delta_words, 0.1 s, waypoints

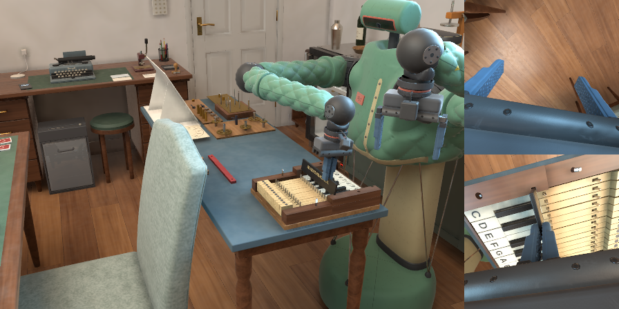R 279 629 1292, -12 99 -4, -93 -12 -35, 5. L 368 392 935, 0 100 0, 87 0 -49, 110. Camera 1557, -1 39 92, 100 2 0

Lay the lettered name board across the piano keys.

R left 5 down 2 near 2 tipaway 2 tipright 6 close 5 L right 0 tipaway 0
